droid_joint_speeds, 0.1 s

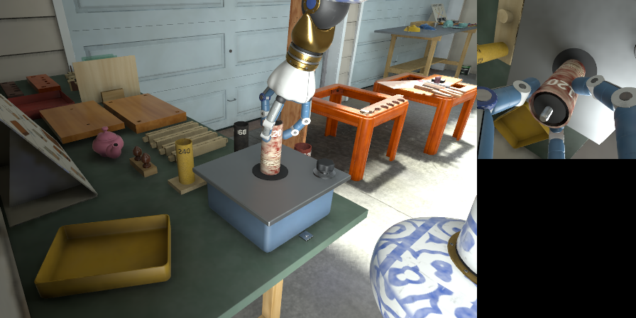R joints 100 -9 110 121 15 37 -173, 473 103 99, 32 8 -94, -94 12 -31, 40, tips 0 -28 146, 24 13 147, -24 14 147. Torso joints 505. Camera 39 538 357, 69 -55 -47, -62 -78 0

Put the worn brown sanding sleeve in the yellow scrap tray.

[-0.60, 0.38, -0.43, -0.23, -0.68, 0.34, 0.60, 0.83, 0.000, 0.000, 0.000, 0.000, 0.000, 0.000, 0.000, 0.000, 0.000, 0.000]
